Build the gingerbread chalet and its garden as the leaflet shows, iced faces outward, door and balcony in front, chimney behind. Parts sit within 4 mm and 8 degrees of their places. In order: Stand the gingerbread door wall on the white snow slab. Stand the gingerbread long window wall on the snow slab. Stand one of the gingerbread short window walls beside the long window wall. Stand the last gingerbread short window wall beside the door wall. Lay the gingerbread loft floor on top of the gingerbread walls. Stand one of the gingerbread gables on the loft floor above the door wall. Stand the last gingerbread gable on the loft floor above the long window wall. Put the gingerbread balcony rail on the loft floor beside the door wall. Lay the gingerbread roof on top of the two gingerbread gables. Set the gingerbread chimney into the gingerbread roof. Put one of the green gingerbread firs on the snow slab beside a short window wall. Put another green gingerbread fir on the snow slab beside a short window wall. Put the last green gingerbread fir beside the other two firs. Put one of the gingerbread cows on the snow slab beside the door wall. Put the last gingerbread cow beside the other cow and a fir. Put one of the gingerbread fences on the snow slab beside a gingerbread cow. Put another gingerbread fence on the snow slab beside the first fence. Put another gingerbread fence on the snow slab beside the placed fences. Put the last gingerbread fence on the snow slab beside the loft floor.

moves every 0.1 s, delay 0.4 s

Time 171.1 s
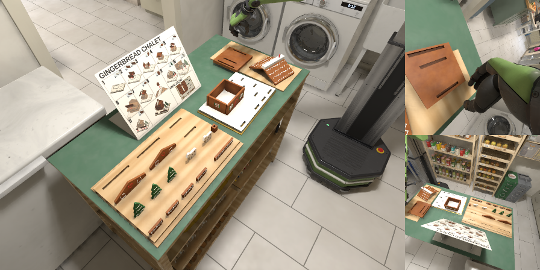C552 R546671554536588531408527529031t515524624i524570625m506571625r490540565e623607534

R512485511500488489500
R511484510500488489500
R512484511499488489500
R512484511498488489500
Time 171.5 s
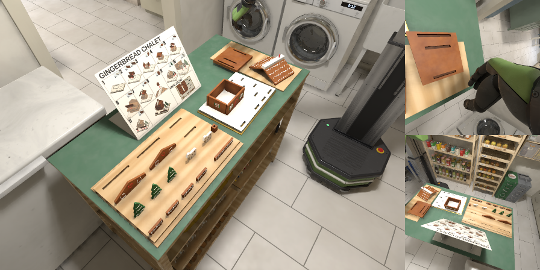C552 R551665559544580540411542514033t515523624i523571626m507571625r490540566e623603536

R512485511498488489500
R512485512498488489500
R512485512497487490500
R512485511496487490500
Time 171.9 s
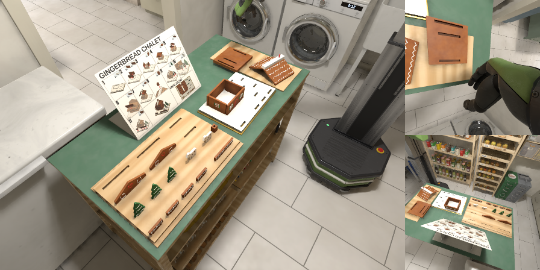C552 R556658564549573548418557498034t515522624i523571626m507571625r490540566e622598539

R512485512496488490500
R512485512495488491500
R512485511495487491500
R512485511494487491500
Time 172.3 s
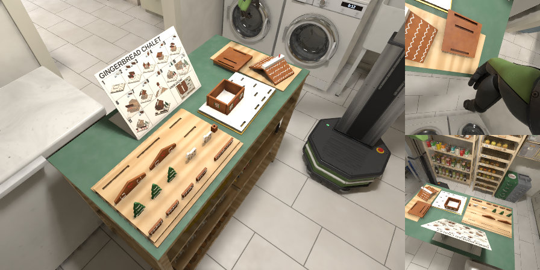C552 R561652569550567554429568481034t515522624i523571626m507571625r490540566e622594542

R511486510494488492500
R510488509495490494500
R508491507496492495500
R506493505497494496500
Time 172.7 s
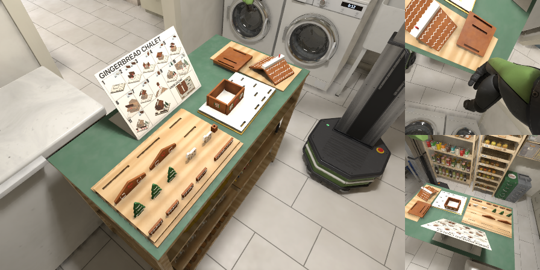C552 R566645575548565559445575463034t515522624i523571626m507571625r490540566e622590545

R504495504498496498500
hold
hold
R501500499500500500500
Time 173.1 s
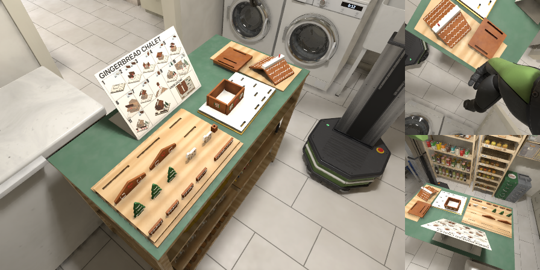C552 R570640578545565561457576451034t515522624i523571626m507571625r490540566e623587549

hold
B502500500
B509500500
B521500500
R498500498500500500500 B533500500
